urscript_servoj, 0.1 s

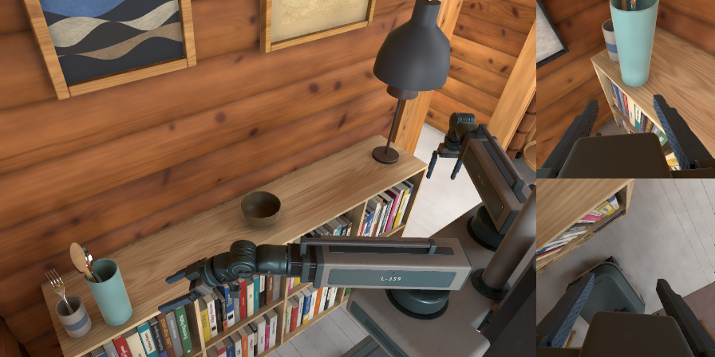R joints 38 3 3 0 -90 0, 370 -423 936, 0 0 -100, -62 -79 0, 80. L joints 54 9 9 1 -38 -1, 409 658 1029, 48 63 -61, 80 -60 0, 70. Torso joints 685. Camera -191 807 1893, 61 -46 -64, -58 -82 2
servoj([0.6688, 0.003, 0.003, -0.0028, -1.5666, -0.0026]) # right
rq_move(0) # right
servoj([0.9429, 0.009, 0.009, 0.0241, -0.6565, -0.0256]) # left
rq_move(32) # left
set_torso([0.685])

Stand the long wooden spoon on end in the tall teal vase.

servoj([0.9456, 0.005, 0.005, 0.0119, -0.7413, -0.0155]) # left
